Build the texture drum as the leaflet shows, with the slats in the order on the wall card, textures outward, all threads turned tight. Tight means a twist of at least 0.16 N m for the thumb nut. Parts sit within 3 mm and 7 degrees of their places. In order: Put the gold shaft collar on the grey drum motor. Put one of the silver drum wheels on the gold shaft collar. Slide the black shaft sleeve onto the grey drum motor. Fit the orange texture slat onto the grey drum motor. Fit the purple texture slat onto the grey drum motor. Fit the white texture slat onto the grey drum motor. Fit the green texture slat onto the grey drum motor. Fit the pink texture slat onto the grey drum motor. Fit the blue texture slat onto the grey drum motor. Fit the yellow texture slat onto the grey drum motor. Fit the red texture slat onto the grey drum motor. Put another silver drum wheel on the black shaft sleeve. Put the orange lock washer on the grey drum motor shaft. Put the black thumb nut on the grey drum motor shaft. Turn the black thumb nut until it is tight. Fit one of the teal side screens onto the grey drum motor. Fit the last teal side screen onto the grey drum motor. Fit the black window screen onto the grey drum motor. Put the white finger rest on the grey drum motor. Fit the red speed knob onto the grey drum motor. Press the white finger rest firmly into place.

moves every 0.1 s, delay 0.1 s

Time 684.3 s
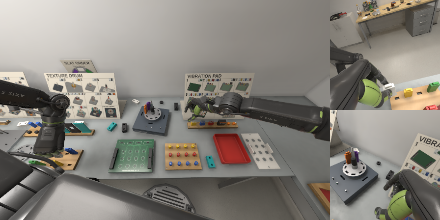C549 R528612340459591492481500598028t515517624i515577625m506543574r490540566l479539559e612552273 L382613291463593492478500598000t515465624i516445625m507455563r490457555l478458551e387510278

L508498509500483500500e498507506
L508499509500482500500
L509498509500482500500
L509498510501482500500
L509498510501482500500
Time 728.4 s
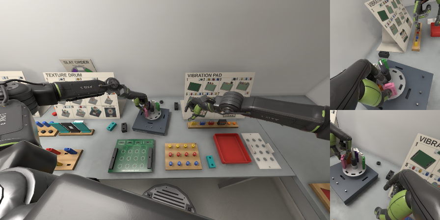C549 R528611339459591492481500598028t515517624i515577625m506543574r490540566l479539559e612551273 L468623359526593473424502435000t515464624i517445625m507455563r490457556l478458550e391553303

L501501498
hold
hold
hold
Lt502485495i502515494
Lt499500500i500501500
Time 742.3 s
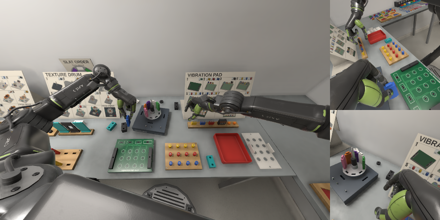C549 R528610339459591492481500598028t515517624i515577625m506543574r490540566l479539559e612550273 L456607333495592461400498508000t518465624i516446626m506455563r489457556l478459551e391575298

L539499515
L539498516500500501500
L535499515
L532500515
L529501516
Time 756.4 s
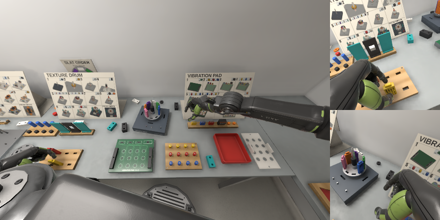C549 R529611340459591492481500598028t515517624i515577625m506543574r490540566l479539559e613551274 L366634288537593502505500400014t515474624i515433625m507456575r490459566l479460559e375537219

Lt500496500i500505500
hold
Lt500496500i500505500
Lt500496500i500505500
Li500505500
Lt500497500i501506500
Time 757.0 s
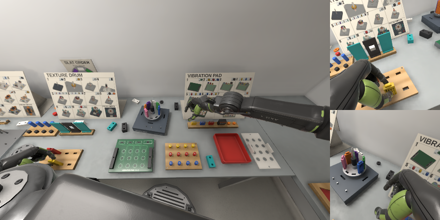C549 R529611340459591492481500598028t515517624i515577625m506543574r490540566l479539559e613551274 L366634288537593502505500400005t515468624i516440626m507456575r490459566l479460559e375537219

Lt500496500i501506500
Li501506500
Lt501495498i501507497m500500499
Lt502485494i503517492m500500497r500500498l500500498
Lt503474489i505525487r500500497
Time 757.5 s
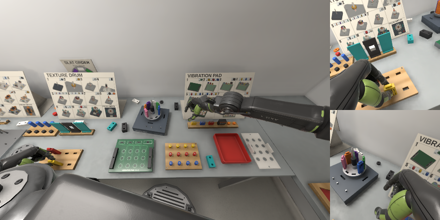C549 R529611340459591492481500598028t515517624i515577625m506543574r490540566l479539559e613551274 L366634288537593502505500400001t515467624i516445626m507456574r490459566l479460559e375537219

Lt503472488i505525487m500500497l501500497
Li505525487m500500497r500500497
Lm500500497r500500497l501499498
Lm500500497l500500498
Lm500500497r500500497l500500498
hold
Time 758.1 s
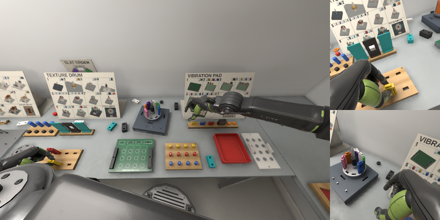C549 R529611340459591492481500598028t515517624i515577625m506543574r490540566l479539559e613551274 L366634288537593502505500400000t515465624i516445625m507456568r490460561l479460555e375537219

Lm500500497r500499497l500499498
Le499496505
Lm500500497r500499498l500499498e498491511
Le498488515
Le498488516
Lm500499499r500499499l500499499e498489516
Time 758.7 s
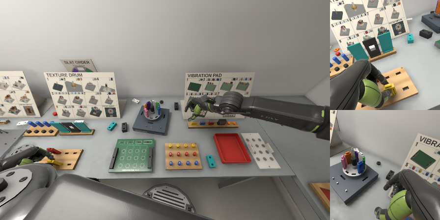C549 R529611340459591493481500598028t515517624i515577625m506543574r490540566l479539559e613551274 L366634288537593502505500400000t515465624i516445625m507456564r490459557l478459552e374534222

Le498489516
Le498490517
Le499491518
Le499491518
Le499492519
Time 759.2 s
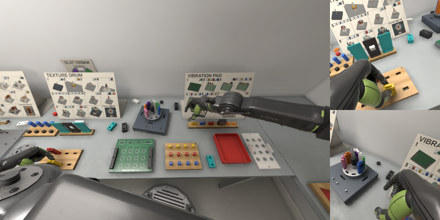C549 R529611340459591492481500598028t515517624i515577625m506543574r490540566l479539559e613551274 L366634288537593502505500400000t515465624i516445625m507455563r490458556l478458551e373528231

Le500492519
Le500493521
Le501493521
Le501495521
Le501496522
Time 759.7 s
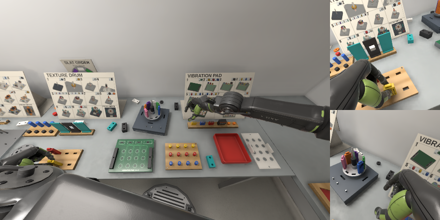C549 R529611340459591493481500598028t515517624i515577625m506543574r490540566l479539559e613551274 L366634288537593502505500400000t515465624i516445625m507455563r490458556l478458551e373524242

Le502496522
L501496499
L501492499t505473489r500499499
L500489499
L501489499
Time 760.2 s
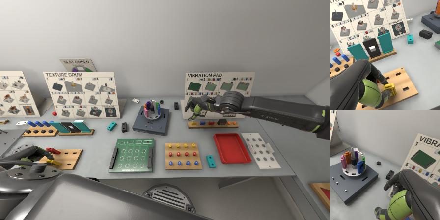C549 R529611340459591492481500598028t515517624i515577625m506543574r490540566l479539559e613551273 L366632288537593502505500400000t515465624i516445625m507455563r490458556l478458551e374521249

L501486499
L501481499
L501476500
L502471500
L507470504
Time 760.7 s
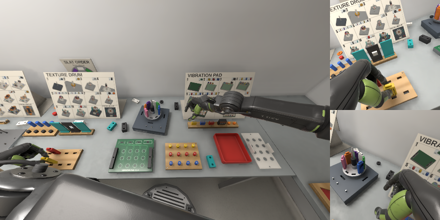C549 R529611340459591492481500598028t515517624i515577625m506543574r490540566l479539559e613551273 L366624288537593501505500400000t515465624i516445625m507455563r490457555l478458551e377514249

L513473509
L519481514
L525487517
L530492521
L534493525500501500500
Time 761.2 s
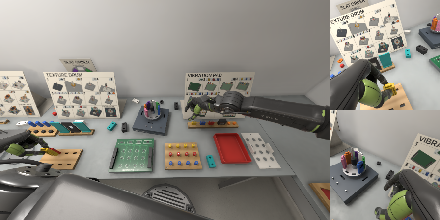C549 R529611340459591492481500598028t515517624i515577625m506543574r490540566l479539559e613551274 L374612294537593501505500400000t515465624i516445625m507455563r490457555l478458551e384503248

L537494526
L537495526500501500500
L536495526
L535495526
L535495525500501500500
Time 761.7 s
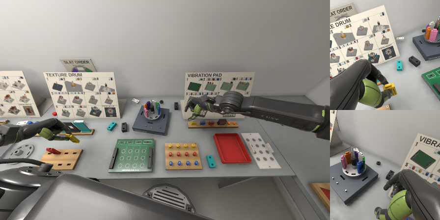C549 R529611340459591492481500598028t515517624i515577625m506543574r490540566l479539559e613551273 L393609309537593500503499400000t515465624i516445625m507455563r490457555l478458551e386500250

L535494525
L536495524
L538497523500498500500
L539498521500497500500
L539499518500496500500
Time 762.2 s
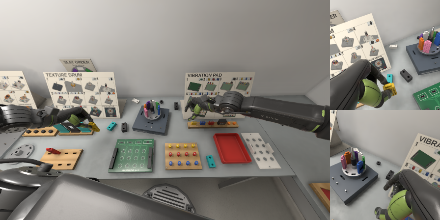C549 R528611340459591492481500598028t515517624i515577625m506543574r490540566l479539559e612551273 L413608323537593499503498400000t515465624i516445625m507455563r490457555l478458551e383505253

L539499515500495500500
L540499514501494501500
L540499513501492501500
L540500511500490500500
L540501509500490500500
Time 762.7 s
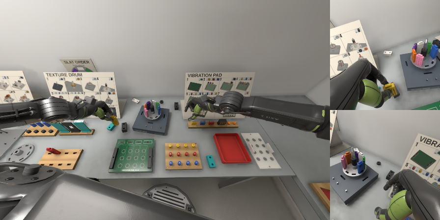C549 R528611340459591492481500598028t515517624i515577625m506543574r490540566l479539559e613551274 L434608333537593503513498401000t515465624i516445625m507455563r490457555l478458551e371532257

L539502507501490501500
L539502506501489501500
L539501506500489500500
L540501507500490500500
L540501507500490501500e543552548
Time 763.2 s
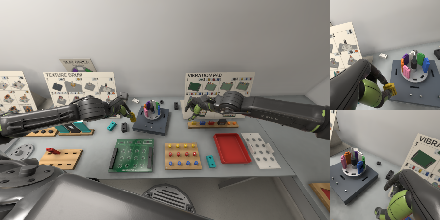C549 R528611340459591492481500598028t515517624i515577625m506543574r490540566l479539559e613551273 L456609338536593511533498406000t515465624i516445625m507455563r490457555l478458551e376564279

L540501507500490501500e549542545
L541500507500490501500e554535540
L535501507500491500500e548525530
L527502509500491500500
L519504512500491501500
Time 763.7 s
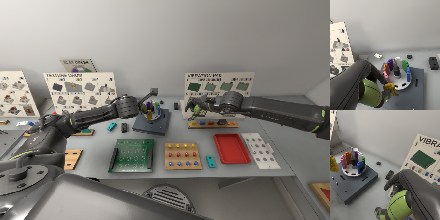C549 R528611340459591493481500598028t515517624i515577625m506543574r490540566l479539559e612551273 L476610343533593517550498413000t515465624i516445625m507455563r490457555l478458551e400587301

L514504516500492500500
L510506518500492500500
L506507518500492500500
L503507513500495500500
L501508507501497500500
